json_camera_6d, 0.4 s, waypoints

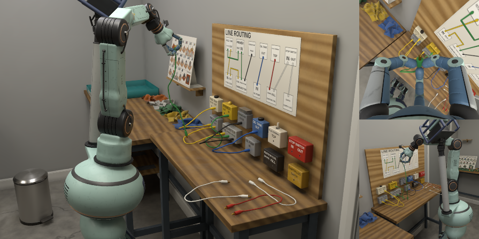R -19 -333 1867, 53 57 63, 64 21 -74, 11, tips 0 -13 131, 13 7 131, -10 7 131. Base. Camera 714, -2 -96 -29
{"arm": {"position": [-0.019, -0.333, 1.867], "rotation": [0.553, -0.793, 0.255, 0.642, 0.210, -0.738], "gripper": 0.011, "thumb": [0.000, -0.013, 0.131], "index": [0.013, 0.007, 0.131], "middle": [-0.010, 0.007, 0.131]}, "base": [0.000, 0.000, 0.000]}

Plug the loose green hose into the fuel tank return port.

{"arm": {"position": [-0.019, -0.333, 1.867], "rotation": [0.556, -0.791, 0.257, 0.642, 0.212, -0.737], "gripper": 0.000, "thumb": [0.000, -0.009, 0.128], "index": [0.008, 0.002, 0.127], "middle": [-0.008, 0.005, 0.129]}, "base": [0.000, 0.000, 0.000]}
